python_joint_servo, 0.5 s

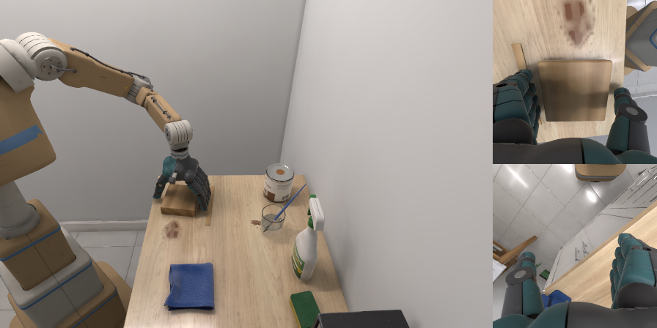R joints 55 16 61 18 -114 -81, 659 -241 1108, 0 0 -100, 0 100 0, 156, tips 0 -96 181, 43 93 184, 14 93 184, -14 93 184, -43 93 184. L joints -15 55 114 57 -85 52, 316 450 946, 5 -9 -99, -80 -61 1, 156, tips 0 94 181, 43 -91 183, 14 -91 183, -14 -91 183, -43 -91 183. Torso joints 689. Camera 982 -21 1757, -48 61 -63, 75 65 6
right.servo_j([0.962, 0.272, 1.063, 0.311, -1.995, -1.415])
right.gripper.move(0.156)
right.move_thumb(0.000, -0.096, 0.181)
right.move_index(0.043, 0.093, 0.184)
right.move_middle(0.014, 0.093, 0.184)
right.move_ring(-0.014, 0.093, 0.184)
right.move_little(-0.043, 0.093, 0.184)
left.servo_j([-0.257, 0.963, 1.988, 0.996, -1.491, 0.912])
left.gripper.move(0.156)
left.move_thumb(0.000, 0.094, 0.181)
left.move_index(0.043, -0.091, 0.183)
left.move_middle(0.014, -0.091, 0.183)
left.move_ring(-0.014, -0.091, 0.183)
left.move_little(-0.043, -0.091, 0.183)
torso.move(0.689)

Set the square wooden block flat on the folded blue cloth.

left.servo_j([-0.258, 0.963, 1.992, 0.991, -1.491, 0.916])
left.gripper.move(0.137)
left.move_thumb(0.000, 0.082, 0.181)
left.move_index(0.043, -0.078, 0.183)
left.move_middle(0.014, -0.078, 0.183)
left.move_ring(-0.014, -0.078, 0.183)
left.move_little(-0.043, -0.078, 0.183)
